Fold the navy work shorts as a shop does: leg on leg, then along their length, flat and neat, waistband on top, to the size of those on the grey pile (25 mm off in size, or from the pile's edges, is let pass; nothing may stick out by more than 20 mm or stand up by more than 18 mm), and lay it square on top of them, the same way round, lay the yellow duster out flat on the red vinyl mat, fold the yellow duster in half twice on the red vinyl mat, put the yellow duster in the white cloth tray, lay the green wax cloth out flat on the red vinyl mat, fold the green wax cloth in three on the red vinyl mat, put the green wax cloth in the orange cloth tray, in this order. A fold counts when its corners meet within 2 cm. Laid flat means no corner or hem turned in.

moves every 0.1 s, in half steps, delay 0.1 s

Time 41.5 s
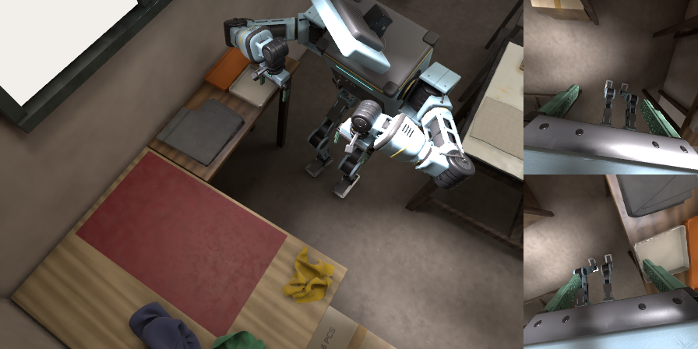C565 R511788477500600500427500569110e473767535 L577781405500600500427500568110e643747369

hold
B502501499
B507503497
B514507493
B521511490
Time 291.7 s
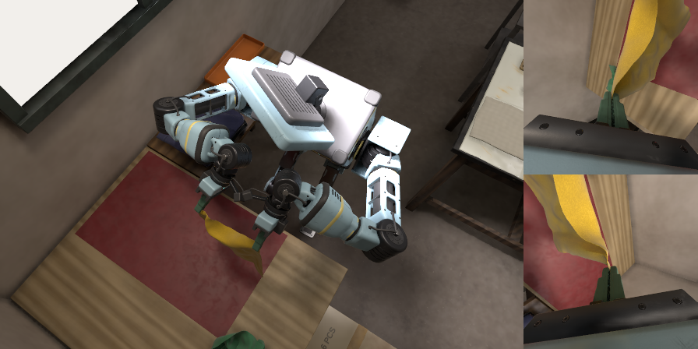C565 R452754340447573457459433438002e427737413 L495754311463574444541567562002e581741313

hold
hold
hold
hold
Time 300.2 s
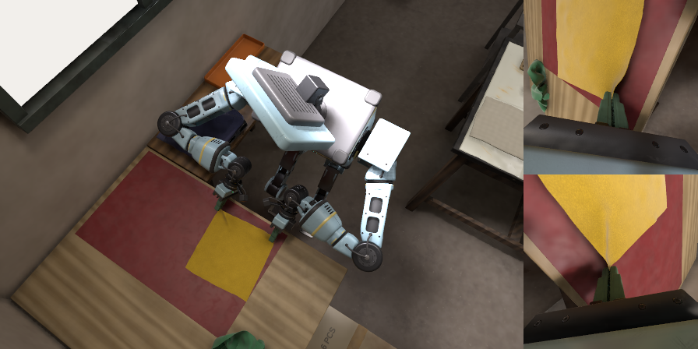C565 R455839372456578456445438444002e415791440 L508839341461576448541564564002e586798317

R496498495501500498508 L496496495
R494494494500500500514 L495494493500500500509
R494494503e495488504 L503492499
R492490509500500500510 L510492510500500500504
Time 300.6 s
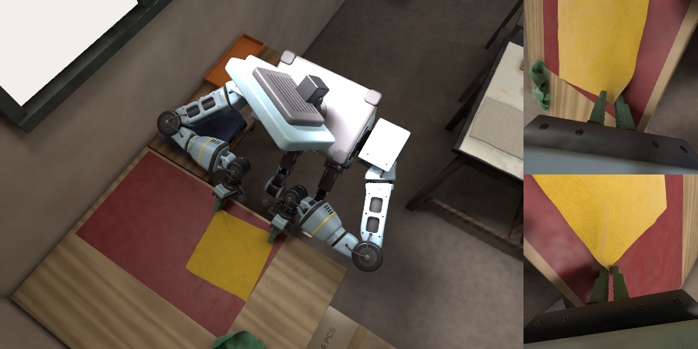C565 R454839372457579456445439443013e415790440 L507838340461576448541564564019e586797316

R495492518 L517492519
R495492520502498497503 L519492520504500497504
R498486512509494491500 L514484512511500492500
R498476503516492488503 L505476503518500489500
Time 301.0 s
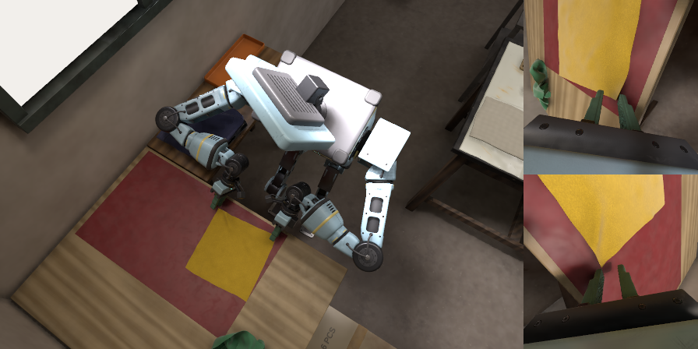C565 R453837375458580456445439443026e413788443 L510836343462577449542563565027e586797317

R497470496515492485500 L498472499518500489500
R497470496514492487500 L497472496515500490504
R496470495513494489500 L497470494514500492500
R496470491509494491503 L496470491511500492500e496474491
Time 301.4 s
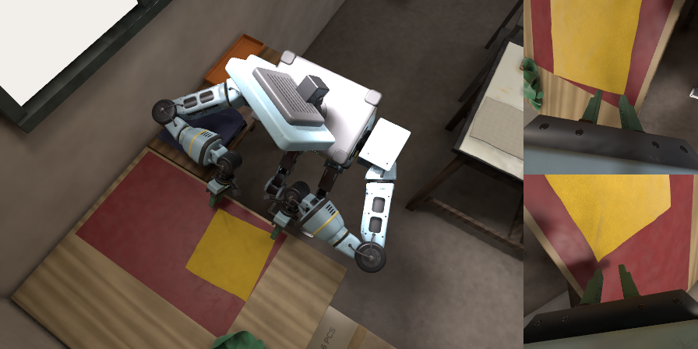C565 R452831375468587463444452433029e411782445 L511830343468586459546552572031e586794315

R494472490508494493500 L494472490510500494500
R492474489508496493500 L492474489510500494500
R492478489506498494500 L494480490507500495500
R496486491505498496500 L495484493504500497505
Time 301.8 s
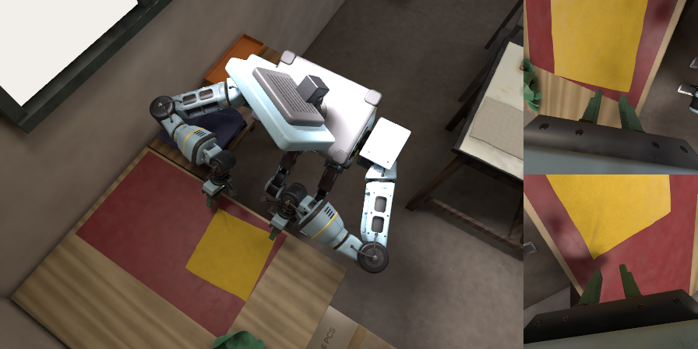C565 R451825373475592469444460428032e410777445 L510824341472590467549543576031e585789313

R497494496 L497492496
R501496498500500500504
L498500499500500500497
R500500500500500500497
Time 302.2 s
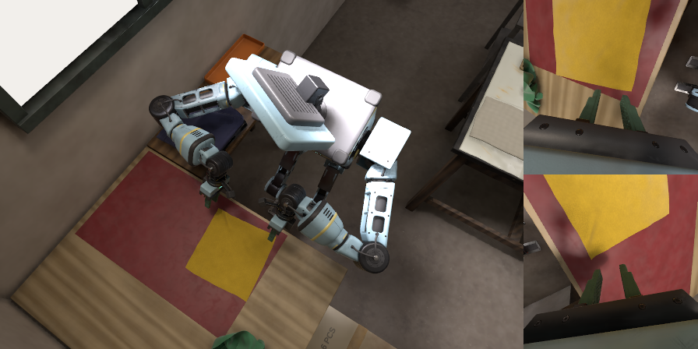C565 R450823372477593470444462426036e410776444 L509822340473591468549541577036e585788313

L500500500
hold
hold
hold
R497502485502498497500 L493502487504498497504
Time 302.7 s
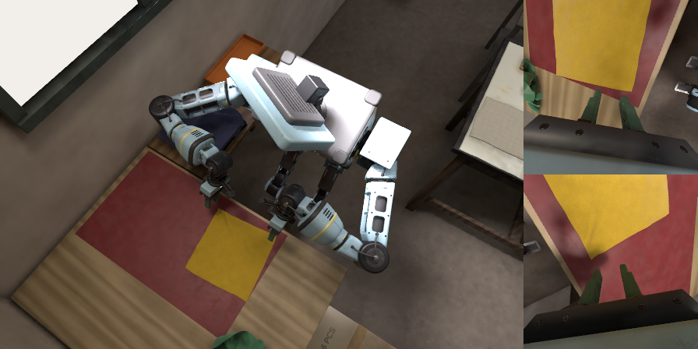C565 R450823372477593470444463426033e410776444 L509822340473591468549541577033e585788313

R492502466506496494500 L483502472507496495500
R486506447510494494500e508492461 L473502458509496491500
R484510434514492492500 L468502447512496491500
R487514429513490489500 L466502442514494492500
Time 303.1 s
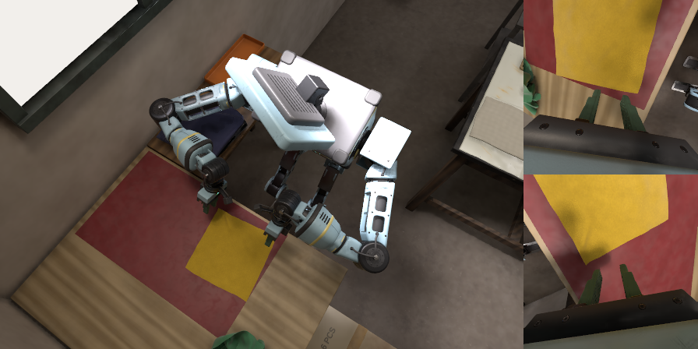C565 R449823365481595474445468423033e411775439 L506823334478593472549535580037e584787313

R487516429513490489500 L467506440515494490500
R486518430514490492500 L469506444513494489500
R484522429513490493500 L474506449513494489505
R485528432511490492500 L476508452513494489500
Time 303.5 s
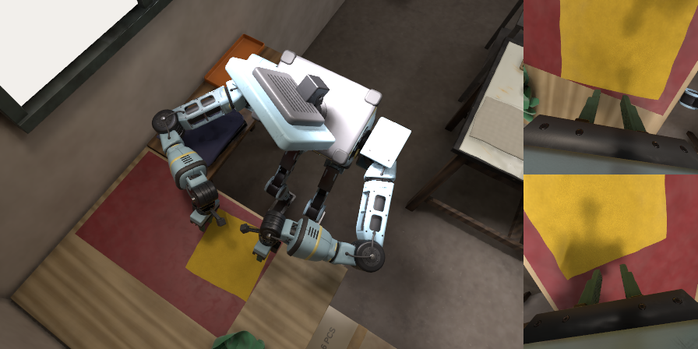C565 R446827349490598484449481416033e416776426 L498824322487597482548522585037e579785313

R488534436511490492500 L474508453515496490500
R489540450510492494500 L468510446513496489500
R491546467509494496500 L467514440509496491500
R494544483506496497500 L474512449505496496500
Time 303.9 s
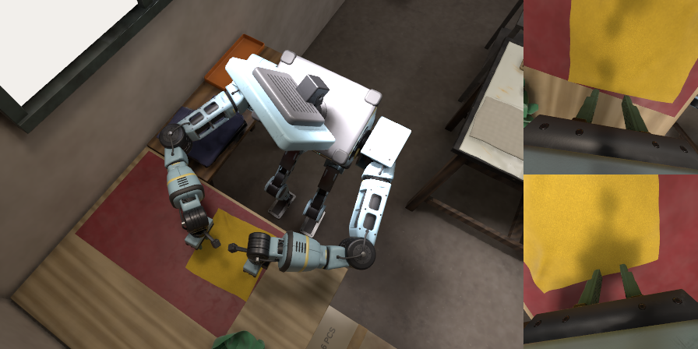C565 R443834336496600493454492412033e423779414 L493826311496600493546508589042e571783315

R496532491 L480506461501498498503
R497516496 L488502480
R500506500
L501502498499500502495
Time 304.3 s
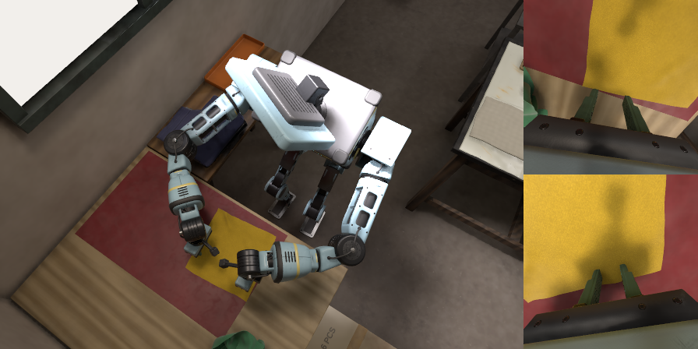C565 R442841333498600496456495410033e426782411 L488827302498600496545505589045e564781317

L501502498
hold
hold
R496506503e495494504
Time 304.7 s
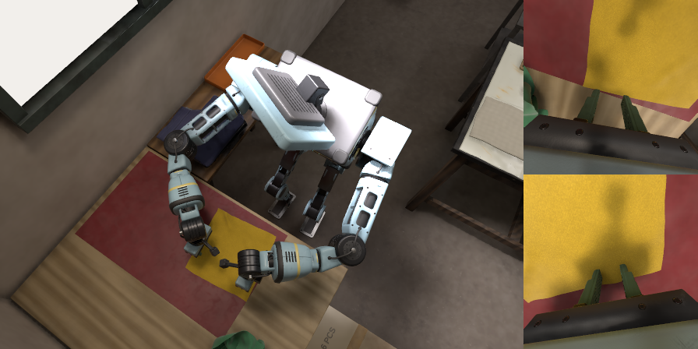C565 R442841333498600496456495410033e426782411 L488827302498600495545505589040e565781317

R493506505
R490506506
R490506506
R490504506
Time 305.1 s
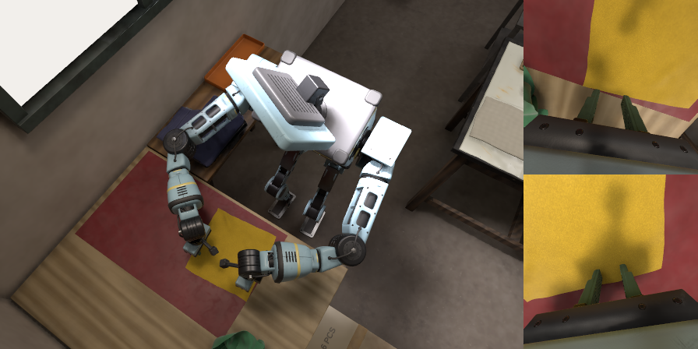C565 R441841334498600496456495410033e426781411 L488827302498600495545505589040e565781317

R487504507
hold
hold
hold
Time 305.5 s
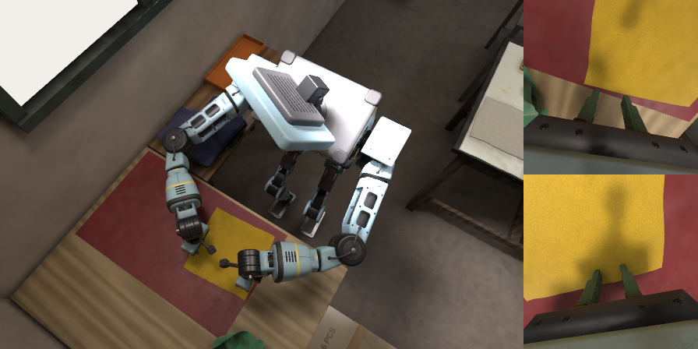C565 R439841334498600495456495411033e425781412 L488827302498600495545505589040e565781317

R497494501499500502504 L491504491
R497482501 L482508479
R495470493 L473514467
R491468483 L469518462
R479478468 L473518467
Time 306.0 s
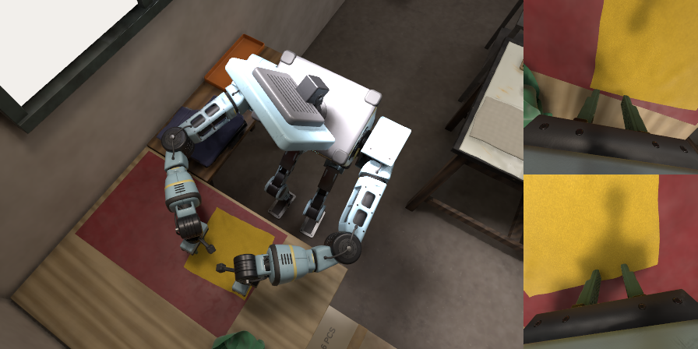C565 R439837334497600495456494411037e424779412 L485829298498600495545505589040e560781319

R470488456 L481514476
R467494449 L490510485
R468496450500500500505 L493506492
R474498460 L496504495
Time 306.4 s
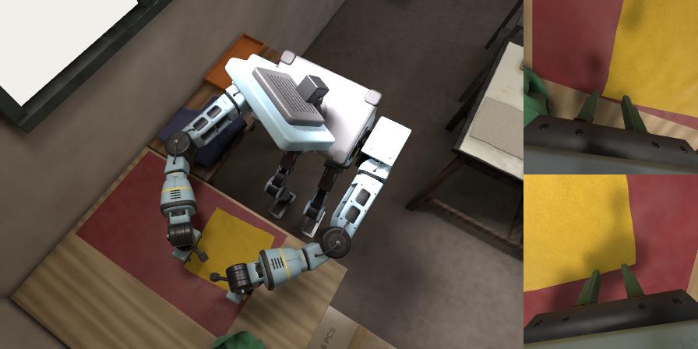C565 R433834325498600495456495411037e430777405 L481832292498600495544505589040e554780323

R480498470
R488500484499500502497
R496500495
hold
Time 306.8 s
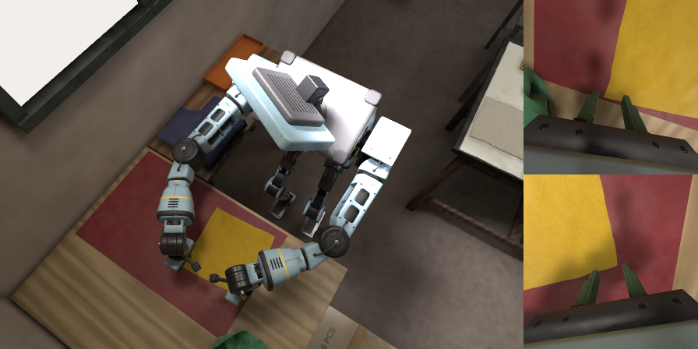C565 R429833318498600496456495410039e436775398 L480833291498600495545505589040e553779323

hold
L500502500
hold
hold
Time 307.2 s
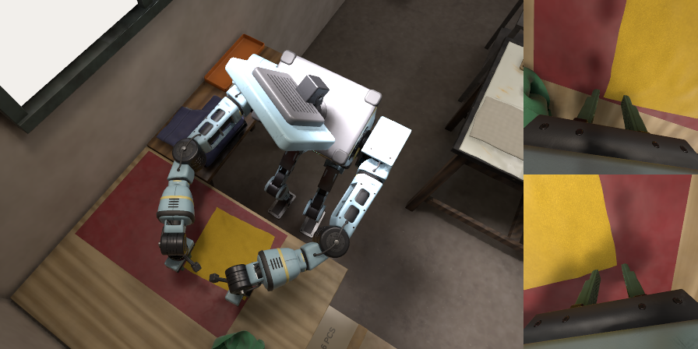C565 R429833318498600495456495410039e436775398 L480833292498600495545505589040e553780323

hold
R501506498503502499500 L505506498503502499503
R503514495506502497497 L511514497506504497497
R505524496507504495507 L515526494510506494500
R506532497510506494500 L513534498510508494500
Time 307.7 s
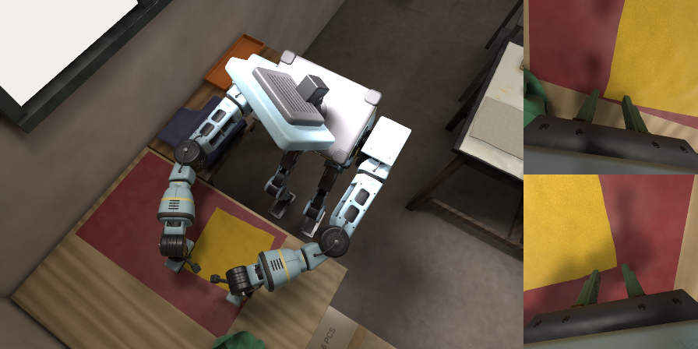C565 R429835318499600498455497411036e439776396 L481835291499600497546503589036e553780323

R503532499 L506532501
R501524498 L503524499
R497512501 L500514500
R500504500
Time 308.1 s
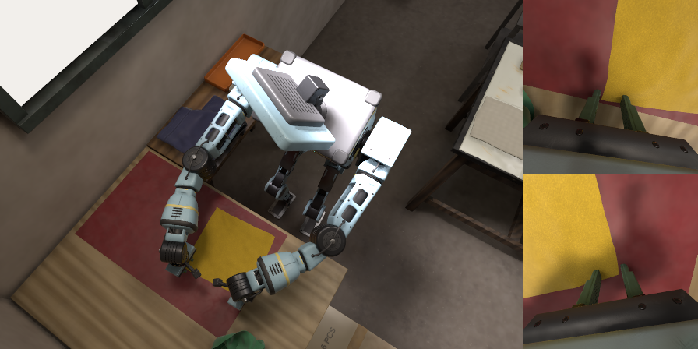C565 R430841318501600502453503412036e445778391 L483841291501600502549498587037e551782325

hold
hold
R500504500500500500494 L500504500500500500494
hold
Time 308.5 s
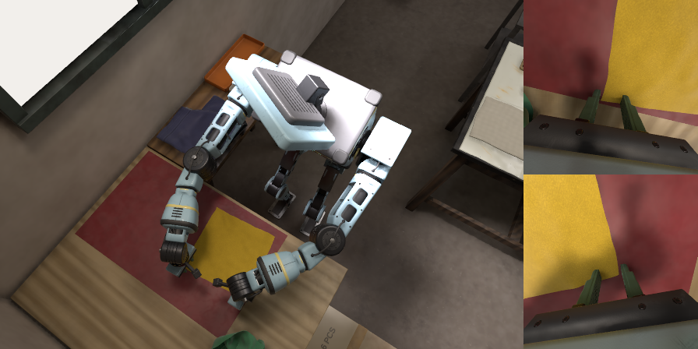C565 R430841318501600502453502412035e446778391 L483841291501600502549498587035e550782326

hold
hold
L498504499500500500497
L498504499500500500490
R498506499500500500494 L499504497500500500496
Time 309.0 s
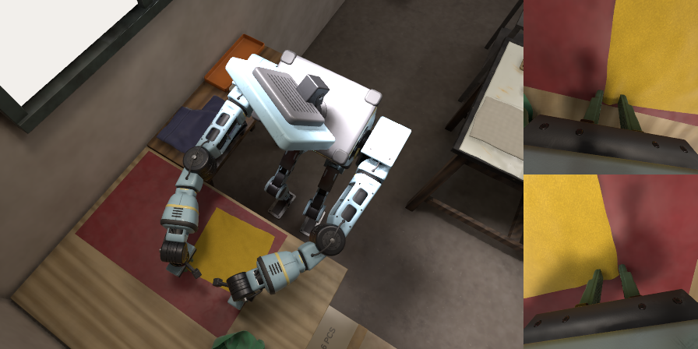C565 R430841318501600502453503412030e446778391 L483841291501600502549497587028e550782326

hold
hold
hold
R498506499500500500493 L500504500500500500494
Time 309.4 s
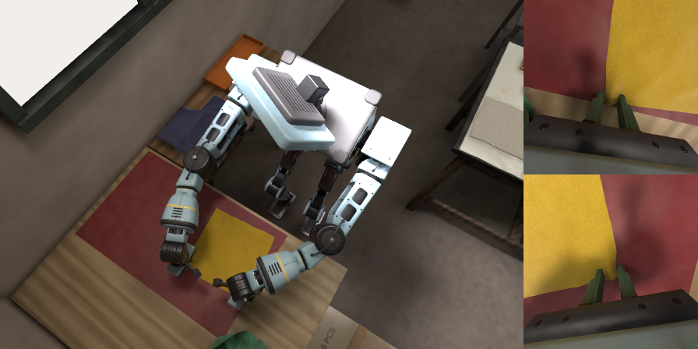C565 R430841318501600502453503412024e446778391 L483841291501600502549497587024e550782326

hold
hold
hold
R498506499499500502494 L499504497500500500493
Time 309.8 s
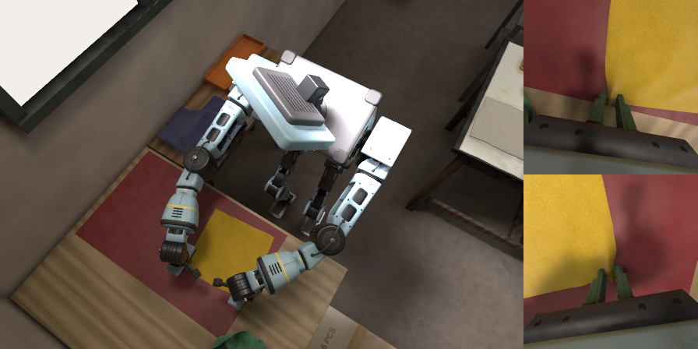C565 R430841318502600503453503412017e446778391 L483841291501600502549497587018e550782326

hold
hold
hold
R498506499500500500496 L498504499498500499497
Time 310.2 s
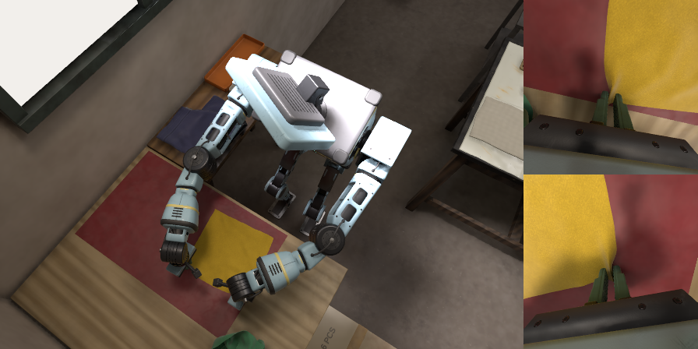C565 R430841318501600502453502412012e446778391 L483841291501600503550497587011e550782326

L498504499498500499497
L498504499500500500497
hold
R498506499500500500495
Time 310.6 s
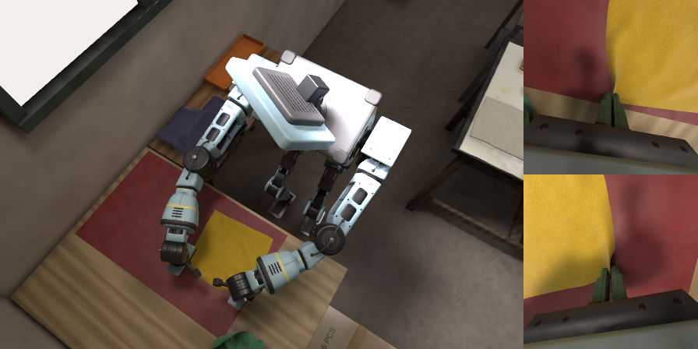C565 R430841318501600502453503412006e446778391 L483841291502600502550497587002e550782326

hold
hold
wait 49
R501494503 L503492504499498502500
R504480509497500501500 L504480509497496501500e524492481
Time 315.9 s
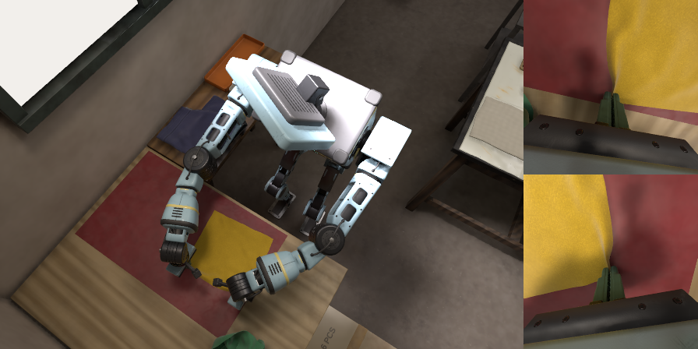C565 R430841318501600502453503412002e446778391 L483841291501600502550497587002e550782326

R506462517496500503500 L507462516497496501500
R510450526495500502500e444478542 L510450524496496503500
R513448530495500502500 L514448528494498503500
R515452531494500503500 L516450529494500503500
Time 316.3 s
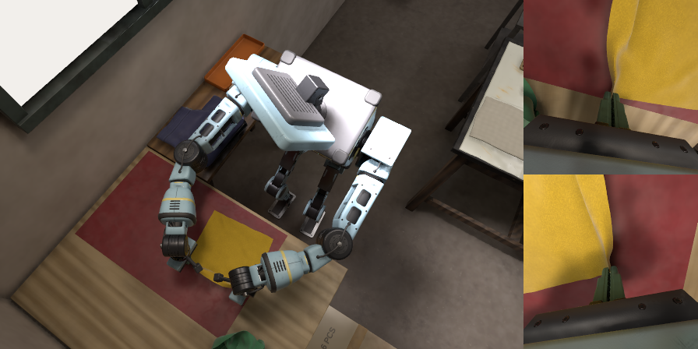C565 R431834321500600500453499412002e436776399 L484834294500600500547500588002e557780321

R518456533494500503500 L516456532493500505500
R518458538493500505500 L516458537493500505500
R520464541489500508500 L518466542492500507500
R523472545486500508500 L520472543486500508500
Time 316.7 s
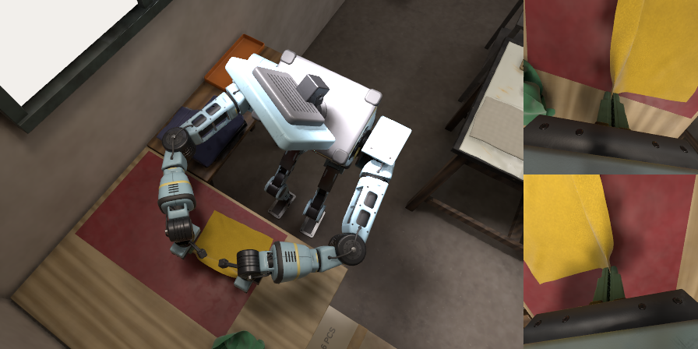C565 R435824329496600494453493412002e426772409 L488823302496600493547507588002e565779317

R522478547483500509500 L521478544482500511500
R522484547480500512500 L519482545482500513500
R524488548479500513500e470496559 L520490546479500513500
R524496548478500515500 L520498546476500514500
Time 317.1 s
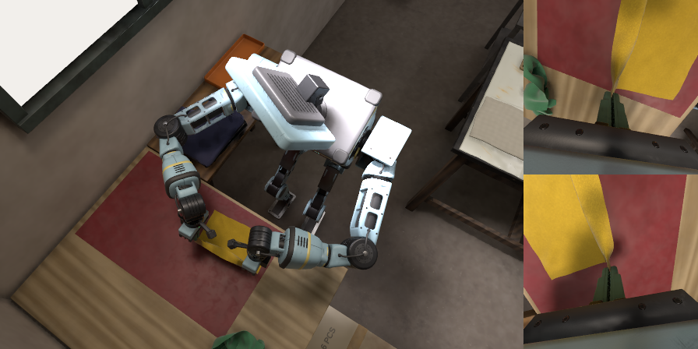C565 R439819339488597481454477414002e418772421 L492818311488597481546523586002e574780314

R521510544476500514500 L520512541476502514500
R518526542476500514500 L518526538476502514500
R517534539478500515500 L515534534478500515500
R517538535479500513500 L515538534479500513500e512524502
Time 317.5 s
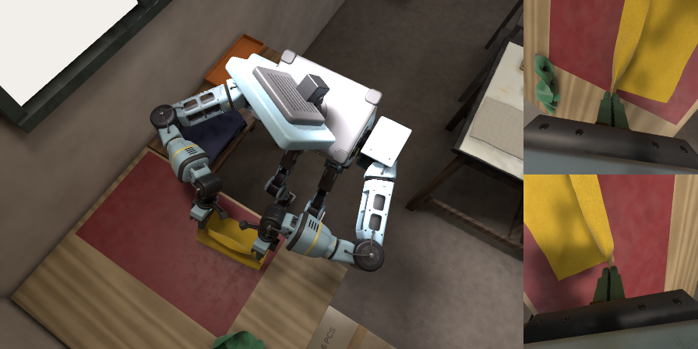C565 R444820349477590463458457420002e413774433 L496820321477590463543543580002e580784313

R516540532479500513500 L515538534480502512500
R517542535479502513500 L514540536480502512500
R517538535480502512500 L515540534482500513500
R516538532482500511500 L515540531482500511500
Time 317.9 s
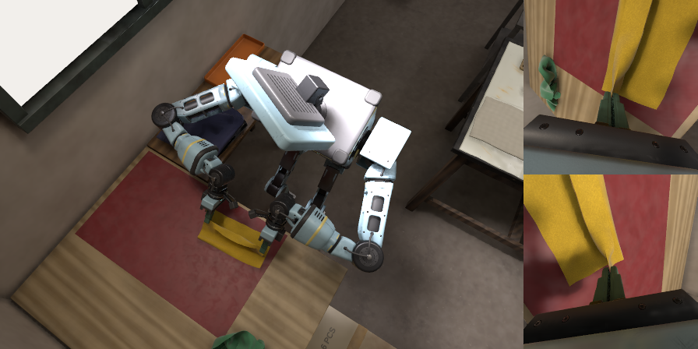C565 R448829357468580449462440429002e412781440 L500829328469580449538559571002e582790314

R512534527486500508500e502524517 L511532525486502508500
R508524518490500506500 L508524518491502504500
R504512509 L504514509495500502500
hold
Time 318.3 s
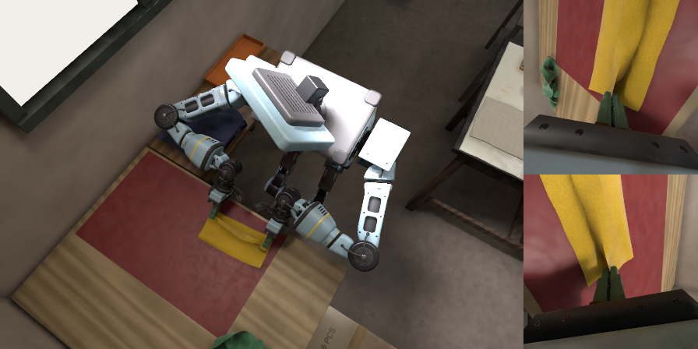C565 R451836363464572441466431436002e412787445 L502836334463573442534569564002e582796316

hold
hold
R501504503499500502500 L503504502
R501508507 L508506507499500502500
R501510510497500501500 L509508509
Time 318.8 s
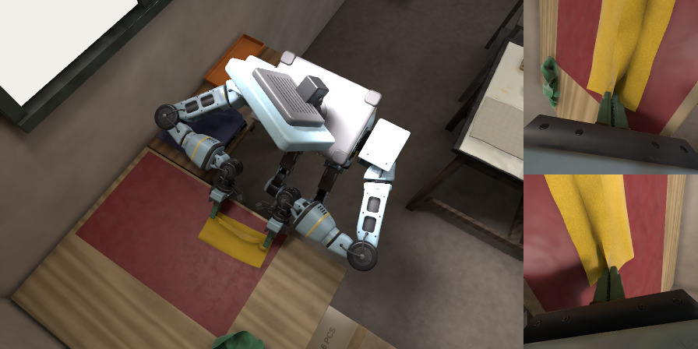C565 R451837363463572441467430436002e412788445 L503836334463572441534569563002e581797317

R502508508 L506508510497500501500
R502504505499500502500 Le496498503
R499502502
hold
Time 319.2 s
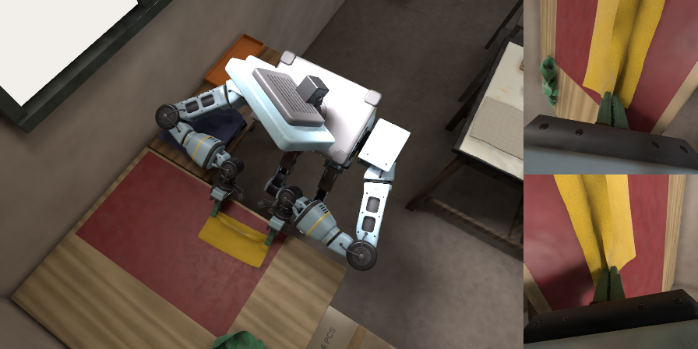C565 R451838365462571440467429437002e413789446 L504838336462571440533571562002e582798317

hold
hold
R498494495500500500514 L498496495500500500507
R496492491500500500526 L496492491500500500526
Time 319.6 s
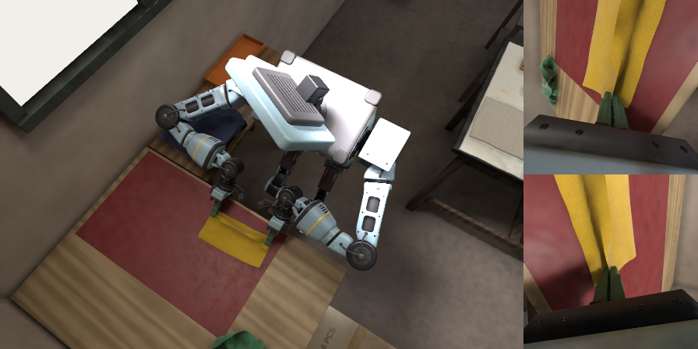C565 R451838365462571440467429437002e413789446 L504838336462571440533571562002e581797317

R494490490 L494490490
R497494496504500497504 L497488494500500500512
R502494508506502497500 L505492507504500497500
R509496521511504497500 L512496523507500495500
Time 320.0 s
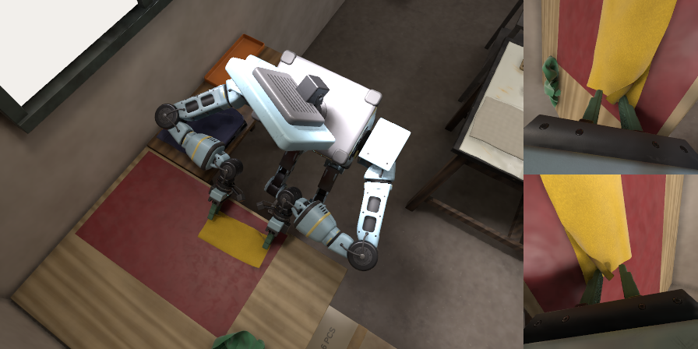C565 R450836363463571440467430437030e412787446 L503836335463571440533571562030e582796317

R513496526513504498500 L516498529509502496500
R514496524513502498503 L514496528508502498503
R510492519516502493500 L512490520510500494500
R505484512519504490500 L507482513517502491500
